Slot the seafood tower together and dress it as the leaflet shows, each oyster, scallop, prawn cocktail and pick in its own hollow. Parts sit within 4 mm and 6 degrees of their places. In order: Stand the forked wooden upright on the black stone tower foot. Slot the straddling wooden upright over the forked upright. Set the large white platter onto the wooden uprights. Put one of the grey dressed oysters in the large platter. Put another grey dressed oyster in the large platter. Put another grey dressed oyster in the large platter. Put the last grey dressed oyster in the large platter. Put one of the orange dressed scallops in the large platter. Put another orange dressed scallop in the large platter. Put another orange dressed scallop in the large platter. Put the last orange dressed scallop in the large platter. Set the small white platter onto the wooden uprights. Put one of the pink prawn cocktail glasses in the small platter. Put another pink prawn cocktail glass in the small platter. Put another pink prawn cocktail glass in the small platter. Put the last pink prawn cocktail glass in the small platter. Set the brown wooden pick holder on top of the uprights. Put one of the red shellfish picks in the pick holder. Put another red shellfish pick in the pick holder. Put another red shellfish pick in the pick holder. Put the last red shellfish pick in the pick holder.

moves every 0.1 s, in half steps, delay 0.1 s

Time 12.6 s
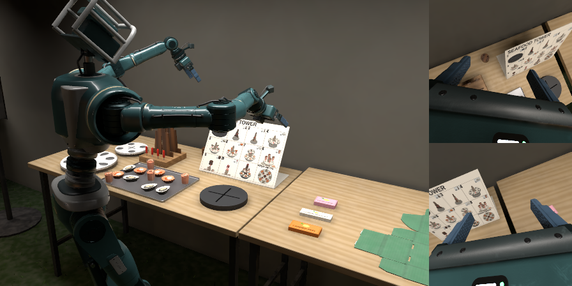C519 R563609639555559559574499432110e506575535 L477584753553582522538500408110e383567715

B506503495
B505502496
B504502496
B503502496
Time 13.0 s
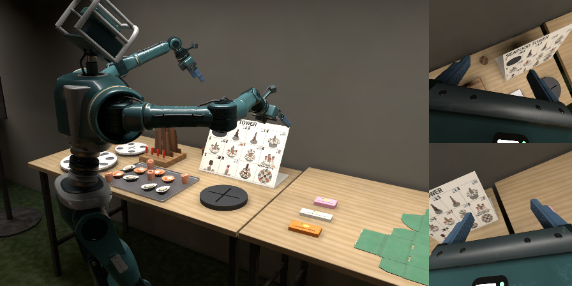C519 R566608639556559558573499431110e507575536 L481584754553582521537500407110e387567718

B503501497
hold
hold
hold
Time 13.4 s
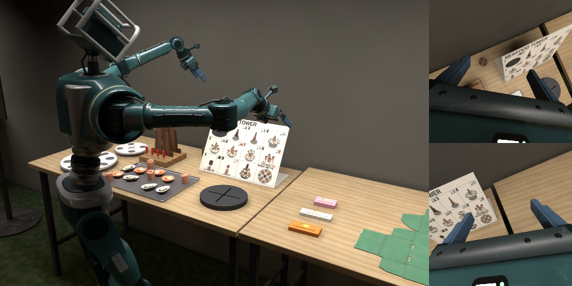C519 R567609639556559558572499431110e507575536 L483584754553582520536500407110e389567719

hold
hold
hold
hold
hold
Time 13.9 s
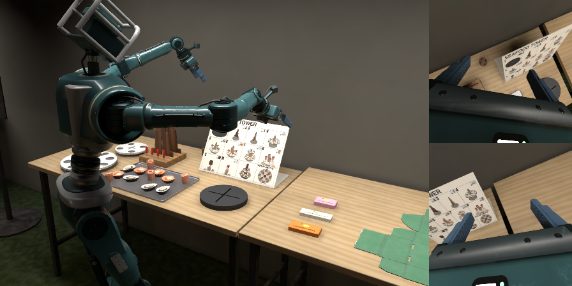C519 R567608638556559558572499431110e507575536 L483584754553582520536500407110e389567719

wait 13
R495506496505502507500 L496504502500504503500
R490512490510506513500 L491510505499506504495
R484518485515508520500 L487514507501508506500
R482522481520510526500 L483516509502510507495
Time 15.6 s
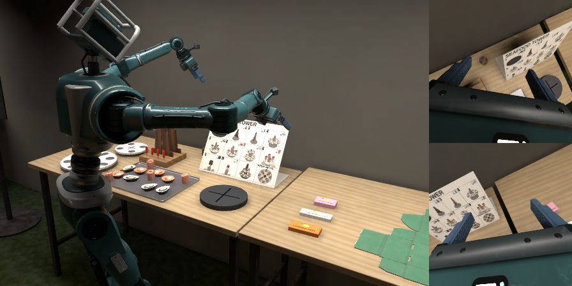C519 R566610637554560559570508429110e507576534 L482586754552583519533500406105e389567719

R478526480520512529500 L481516511501512508500
R478528480520512529500 L480516509501512508497
R476528481522512527500 L481516508501512508500
R478526480520512526500 L481518508501512508497
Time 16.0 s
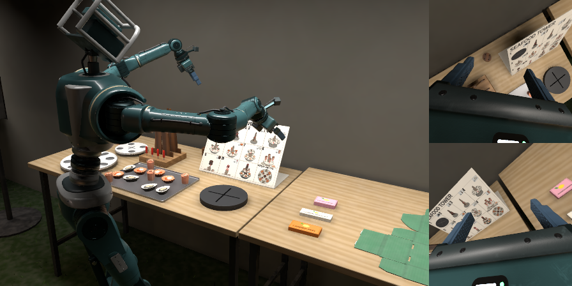C519 R561616633547560565559533426110e506581527 L478589757549586515525503403098e388568719

R478526480519510528500 L483518509499510507500
R478524483522510527500 L483518509499510507496
R476524481522512527500 L480516509501512508500
R478526480520512529500 L477516510501512508497
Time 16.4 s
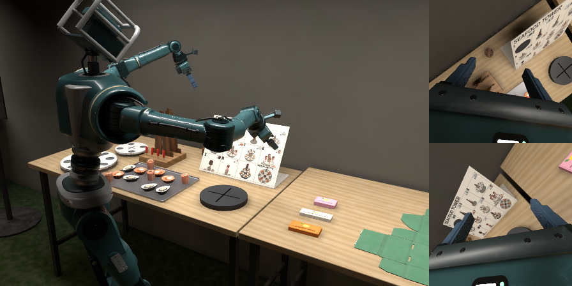C519 R556622628540559570543555429110e504585520 L474593759545589511516505401091e387569719

R482524481522510527500 L479516511501512508500
R484526482522510527500 L480518509501512508496
R482524481520512529500 L483518509501510508500
R481524479520512529500 L483516509501510508497
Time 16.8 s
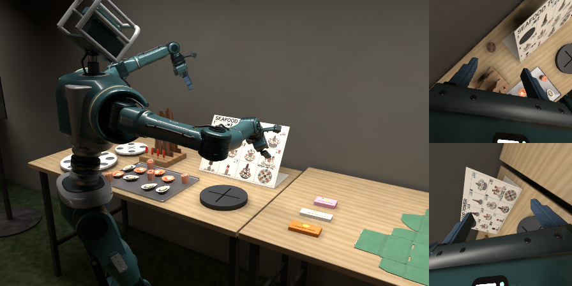C519 R552628624535555576524574437110e501590514 L469597761540591508506506400084e387570719

R475524483520510526500 L482514506501512508500
R475526483520510526500 L482516506501512508496
R478526485522512527500 L480516509501512508500
R480526487520512529500 L480516509501512508497
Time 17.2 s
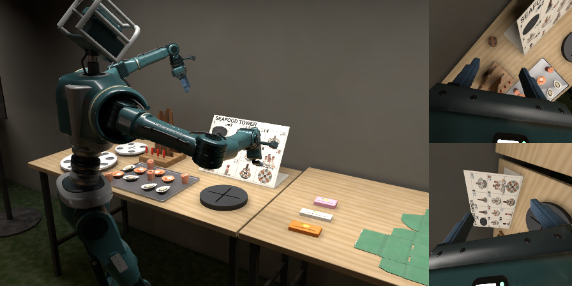C519 R547634620531549582502585448110e497593508 L465600763535594506497507400077e387570719

R480530484518510529500 L481516508501510508500
R477530484514506531500 L481516508501510508497
R477530484510504533500 L480516509501510508500
R480530487508502535500 L480516509501512508497
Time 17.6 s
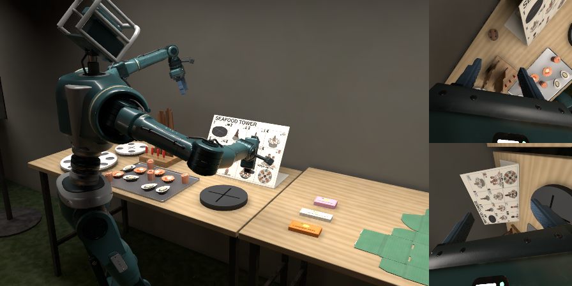C519 R542640617525545586478589460110e494596504 L461604764529596503489507401071e387571719

R479530488507502536500 L481516508499512507500
R479528488507502536500 L483516509499510507496
R478526485507502536500 L481514511502510507500
R478526485508502535500 L481514511501512508497
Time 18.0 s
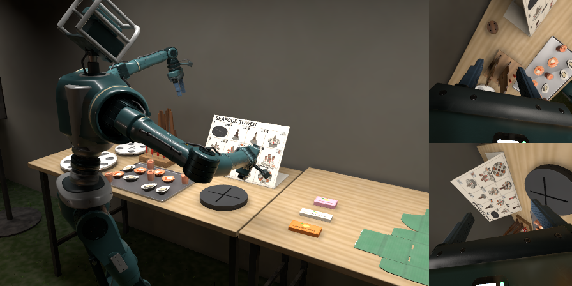C519 R537647614515545588454582465110e492601502 L457607767524597501480506402064e388571719

R479526488508500535500 L479516511501512508500
R479530491507500536500 L480518509501512508496
R480530489507502536500 L480518509501512508500
R480528487507502536500 L481514508501512508497
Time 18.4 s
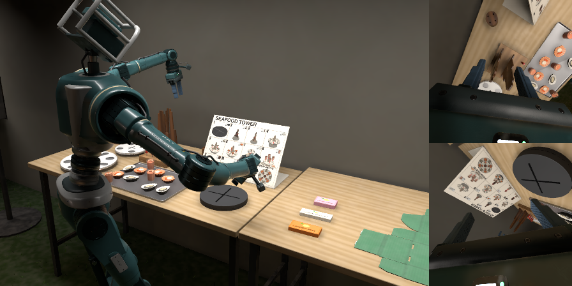C519 R532653611503543590433568470110e489606501 L452611769518598500471506405057e388572719

R480528487507502536500 L481512508501510508500
R483530486507502533500 L483514509501510508496
R483532486505502535500 L480516512501512508500
R482530488507502536500 L480518512501512508497
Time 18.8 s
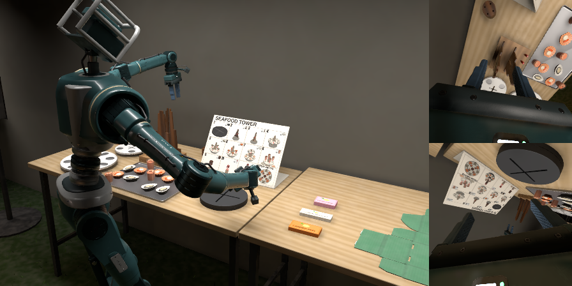C519 R527660608494537593417550475110e486611501 L448614771512599500462504407050e390572719

R480526489508502535500e495516506 L481518511501510508500
R479526488508502535500 L483518509501512508497
R482526488505502535500 L481516508502512507500
R482528488505502535500 L480516509502512507497
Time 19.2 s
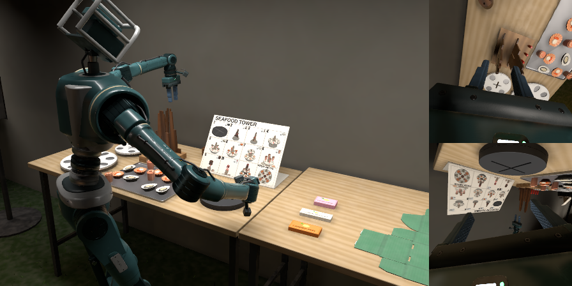C519 R522666606487529595406527479110e484615502 L444617773506600499454502411044e391573719

R480526489507502533500 L479514511501510508500
R485522490508500529500 L483512509499508507500
R488518493505500522500 L488510506501508506500
R492512494503500515500 L492508507
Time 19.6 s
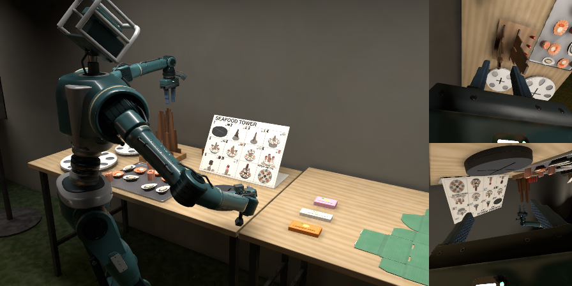C519 R518670604482520596402506480110e483619504 L440620775501600500448500415041e392574719

R494506498501500508500
L499500502500500500503
hold
L500500500500500500496
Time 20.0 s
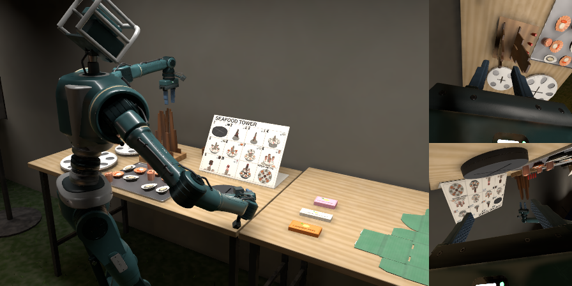C519 R517672603481519596402500480110e482621505 L440621776500600500446500416044e392574719

hold
hold
L498512499
L497526498500500500495
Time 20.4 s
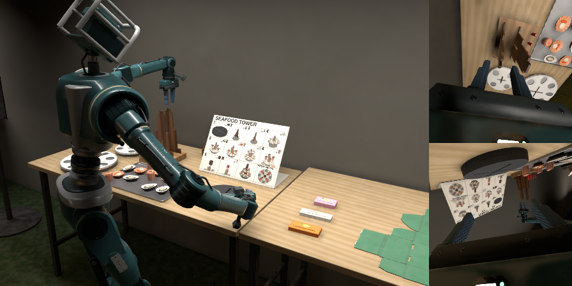C519 R517672603481519596402501480110e482621505 L440621776500600500446500416040e392574719

L496540499e488510503
L496546499500498500496
L496548499
L496548502500500500495
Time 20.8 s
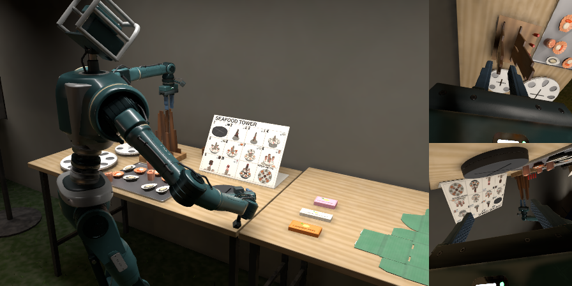C519 R517672603481519596402501480110e482620506 L439630776500600500447500415031e390577719

L499544502
L500542500
L500532500
L500522500
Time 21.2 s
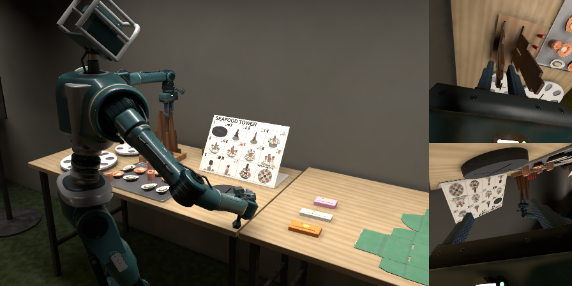C519 R517672603481519596402501480110e482620506 L438640776500600500447500415026e390581719

L501510498
L501502498500500500503
hold
L500500500500500500497
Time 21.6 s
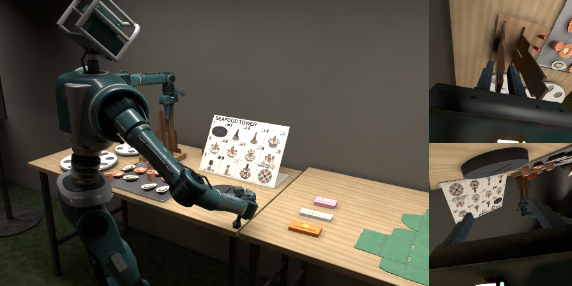C519 R517672603481519596402501480110e482620506 L439642776500600500447500415029e390583719

hold
hold
L500500500500500500476
hold
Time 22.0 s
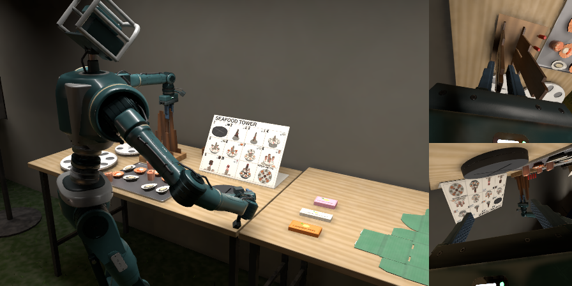C519 R517672603481519596402501480110e482620506 L439642776500600500447500415020e390583719

hold
hold
hold
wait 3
Re502506491 L500488500
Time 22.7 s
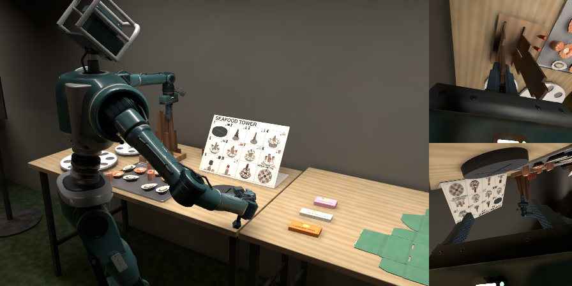C519 R517672603481519596402501480110e482620506 L439642776500600500447500415006e390583719

L500474500
L502460501
L504450498
L515450491500498500500
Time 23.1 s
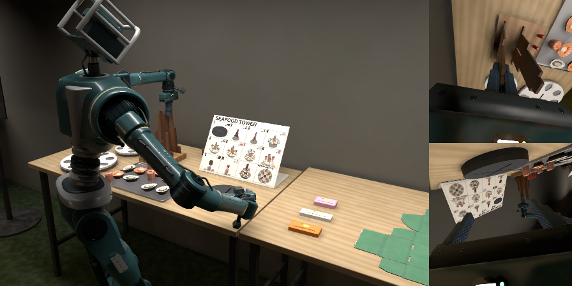C519 R517671603481519596402501480110e482621505 L439637776500600500447500415006e390582719

L528450484
L549456467
L566460452
L573460446
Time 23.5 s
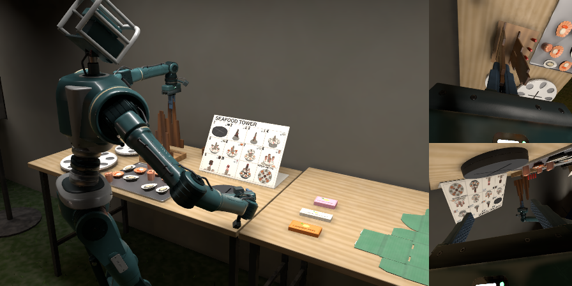C519 R517672603481519596402501480110e482621505 L445626772500600500447500415006e393578718

L576460443
L568460439e529478490
Re498500499 L555462431
L518476422e467496510
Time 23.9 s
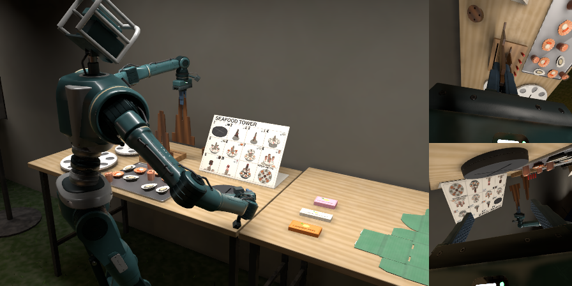C519 R517672603481519596402501480110e482620505 L460618759499600500447500415006e400574716

Re499504494 L483490412498498499500
L461492411e418504520
L457500410
L479496404
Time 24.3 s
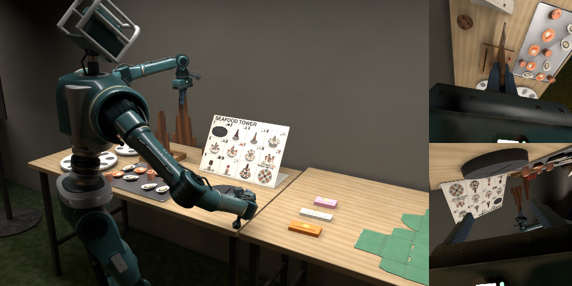C519 R517672603481519596402500480110e482621505 L459615741500600501448501414006e389575719

L503502403499498502500
L528502410
L544500415497498500500e542496492
L555500418
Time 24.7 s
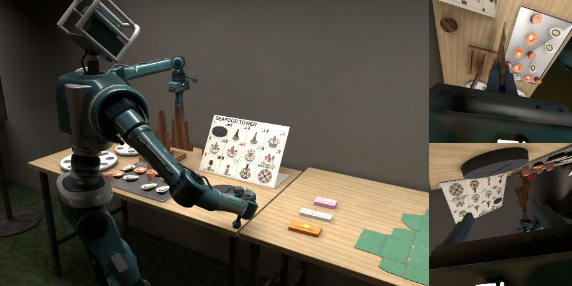C519 R517672603481519596402501480110e482620505 L459614721500600501449501414006e386576720

L557500418500498500500
L557502418
L553504420500498500500
L552506421e560496476
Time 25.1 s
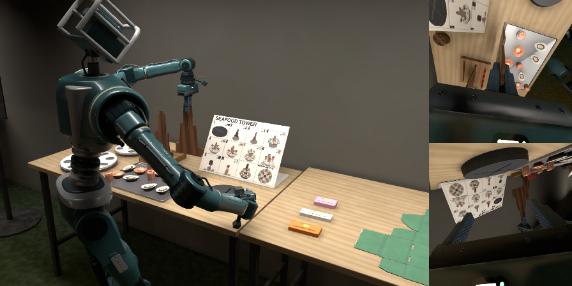C519 R517672603481519596402501480110e482621505 L471615703500600500450500413006e399576717

L551506423498498499500
L555504421
L559502419500498500500
L559502419
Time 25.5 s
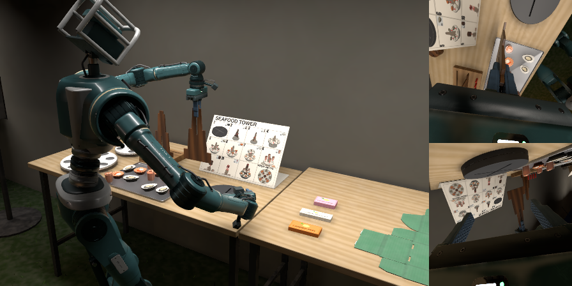C519 R517672603481519596402501480110e482621504 L482616686500600500452500412006e413575710

L554500423501498498500
L551500423e558492452
L550500420498498499500
L554504415
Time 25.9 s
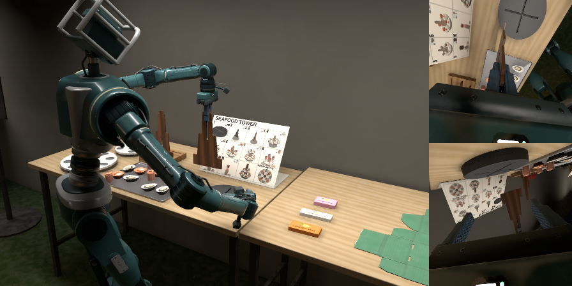C519 R517672603481519596402501480110e482621505 L494616668500600501453501412006e428575699

L554508415500498500500
R501498498 L557508415501498498500
L553514420501498498500
L539534441
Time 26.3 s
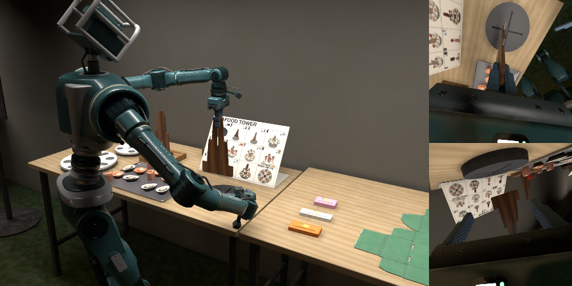C519 R517672603481519596402501480110e482620505 L506618650500600500454500411006e441574684

L519552466e516518470
Re499504494 L506556489
L500548500
L498538503
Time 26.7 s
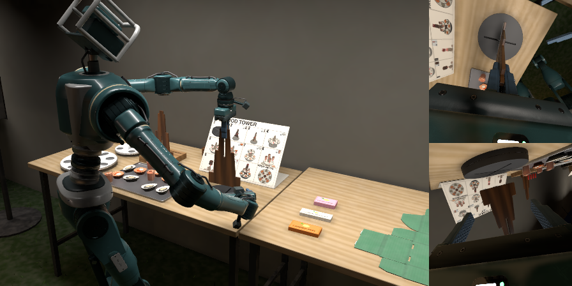C519 R517672603481519596402501480110e482621505 L512627641500600500455501411006e445578675

L499526502
L500516500
hold
hold
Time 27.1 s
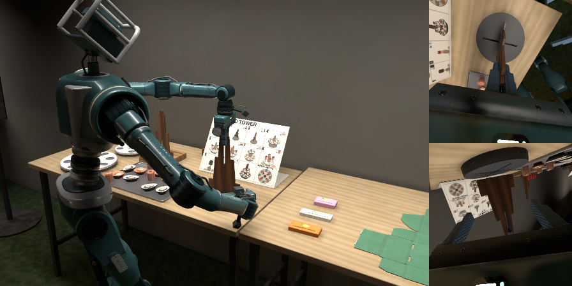C519 R517671603481519596402501480110e482621505 L511634641500600500455500411006e445582675

L499498502500498500500
hold
hold
L498506499e500496500
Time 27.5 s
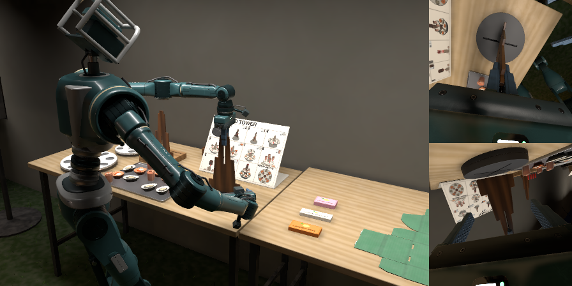C519 R517672603481519596402501480110e482621505 L511634641500600500455500410006e445582675

Re501500498 L498512499
L500514500e500504500
L500512500
hold
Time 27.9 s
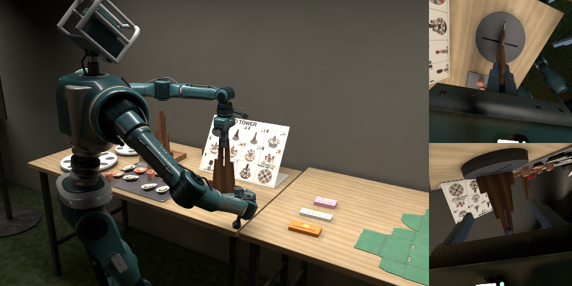C519 R517672603481519596402500480110e482621505 L511636641500600500455500410006e445583676

hold
hold
L500504500
L498508499
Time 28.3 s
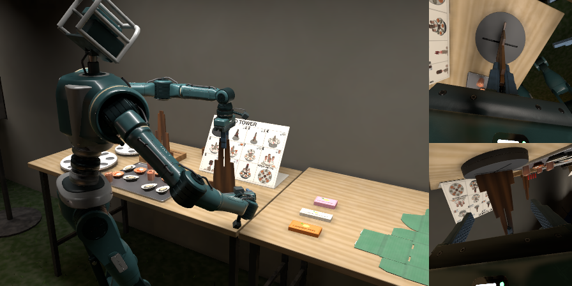C519 R517672603481519596402501480110e482620505 L511637641500600500455500410006e445583676

L498510499
L500510500
hold
L501502498
